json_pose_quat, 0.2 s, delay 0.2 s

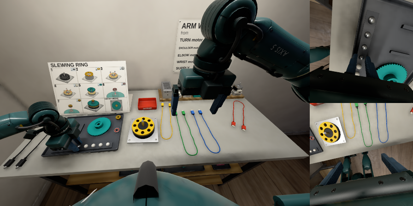R 327 -132 256, 0 0 -100, 0 -100 0, 110. L 357 326 29, 0 0 -100, 100 4 0, 23. Base. Camera 113 -5 479, 75 -4 -66, -6 -100 0
{"right": {"position": [0.327, -0.132, 0.256], "rotation": [0.000, -1.000, 0.000, -0.001], "gripper": 0.110}, "left": {"position": [0.357, 0.326, 0.029], "rotation": [0.001, 0.693, 0.721, 0.001], "gripper": 0.023}, "base": [0.000, 0.000, 0.000]}

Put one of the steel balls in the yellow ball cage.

{"right": {"position": [0.327, -0.133, 0.255], "rotation": [0.000, -1.000, 0.000, 0.000]}, "left": {"position": [0.357, 0.326, 0.023]}}
